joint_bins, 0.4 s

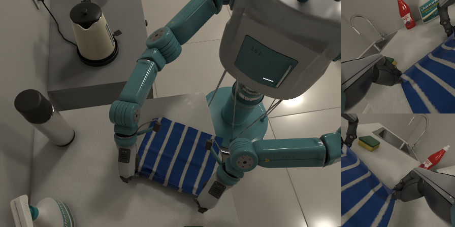R joints 84 14 -51 40 65 -57 -5, 738 -139 931, 2 17 -99, 92 39 9, 0, tips 15 40 125, 21 48 125, 4 47 125. L joints 102 17 -102 73 56 -58 80, 683 68 931, 11 -12 -99, -99 -12 -9, 0, tips 12 -47 124, 22 -50 125, 3 -50 126. Torso joints 255. Camera 829 36 1749, -37 -23 -90, -58 82 3

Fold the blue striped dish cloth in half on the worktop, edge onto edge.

121 151 128 180 121 115 156 0 128 128 128 128 128 128 128 128 128 137 137 131 156 122 114 142 0 128 128 128 128 128 128 128 128 128 128
